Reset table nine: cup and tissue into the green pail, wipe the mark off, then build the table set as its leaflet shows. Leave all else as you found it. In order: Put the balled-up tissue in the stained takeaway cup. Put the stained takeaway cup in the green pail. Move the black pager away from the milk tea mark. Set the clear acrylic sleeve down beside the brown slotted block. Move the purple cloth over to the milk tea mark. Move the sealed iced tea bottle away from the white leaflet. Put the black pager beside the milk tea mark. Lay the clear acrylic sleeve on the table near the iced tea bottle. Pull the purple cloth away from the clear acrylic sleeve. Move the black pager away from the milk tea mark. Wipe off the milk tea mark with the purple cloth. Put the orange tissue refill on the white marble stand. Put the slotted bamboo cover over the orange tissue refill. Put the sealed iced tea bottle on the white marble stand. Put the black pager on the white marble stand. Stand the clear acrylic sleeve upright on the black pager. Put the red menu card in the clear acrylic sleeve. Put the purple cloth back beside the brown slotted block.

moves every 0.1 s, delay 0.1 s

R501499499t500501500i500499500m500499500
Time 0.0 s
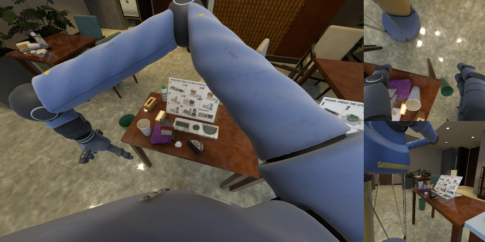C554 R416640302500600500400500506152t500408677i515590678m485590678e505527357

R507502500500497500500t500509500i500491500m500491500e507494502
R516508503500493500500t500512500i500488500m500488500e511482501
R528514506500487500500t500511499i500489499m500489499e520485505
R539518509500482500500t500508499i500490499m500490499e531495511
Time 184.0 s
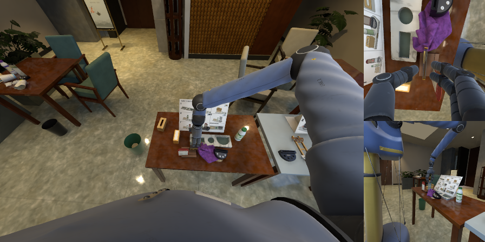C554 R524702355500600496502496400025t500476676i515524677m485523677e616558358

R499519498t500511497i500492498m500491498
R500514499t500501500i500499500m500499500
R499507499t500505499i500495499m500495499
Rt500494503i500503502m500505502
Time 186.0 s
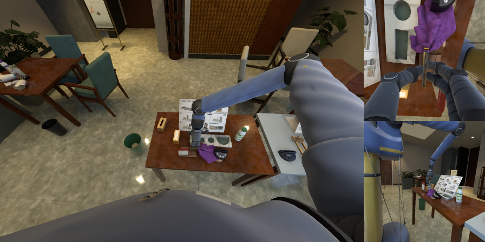C554 R524710354500600496502496400003t500488676i515513678m485513677e614565358

hold
hold
hold
R499490499
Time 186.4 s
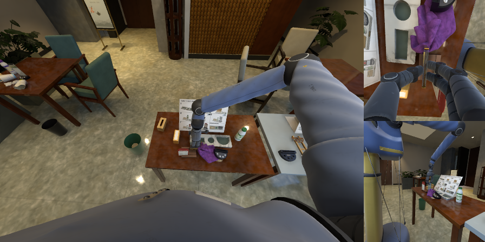C554 R524710354500600496502496400003t500488676i515513678m485513677e614565358

R499482498501499500500
R500480494501498501500
R501484487500496501500
R504489478500492502500e514494494
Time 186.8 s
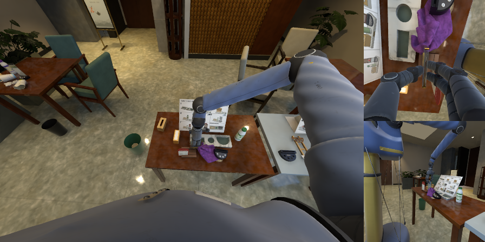C554 R524704353499600497504497400003t500488676i515513678m485513677e617561357

R506494470500489504500e517496491
R507496467500488504500e522501489
R507497466500487504500e523504488
R509498467499485504500e523503487
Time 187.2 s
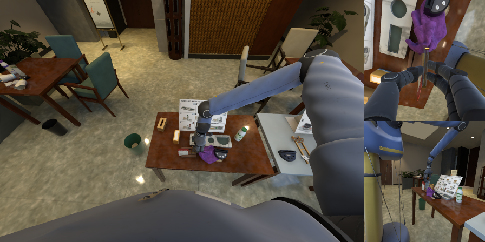C554 R527701340494600497521498402003t500488676i515513678m485513677e623560355

R510497468499484503500e523501488
R512498469499481503500e526505485
R515499469498478502500e529516480
R517498471498478502500e528514479
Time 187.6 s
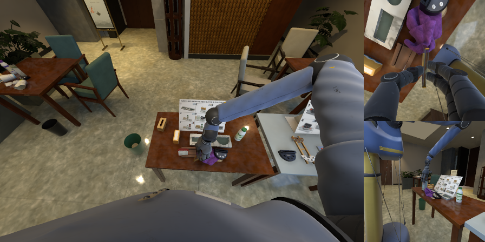C554 R532701328491599494543499410003t500488676i515513678m485513677e632561350

R517499471498478502500
R517499472499478501500e521507484
R518499474499478501500e526514478
R522499475498478501500e526510477
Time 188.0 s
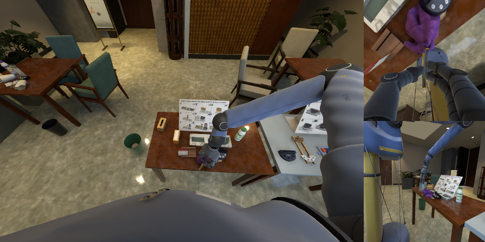C554 R539701316491599489571499429003t500488676i515513678m485513677e641566343

R524500477498479501500e523502480
R525500478498479500500e522504480
R524500480498480500500i500483492e526512474
R520500483498483500500e523510477
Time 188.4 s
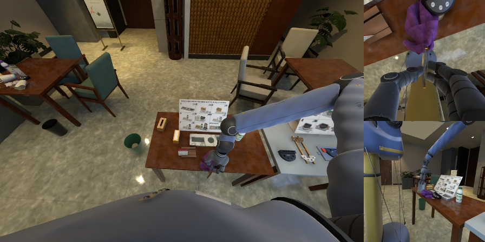C554 R550701306494599485590499457003t500488676i515513678m485513677e651570334

R516500487499487500500e514502485
R508499492499492500500
hold
R498499499500500499500
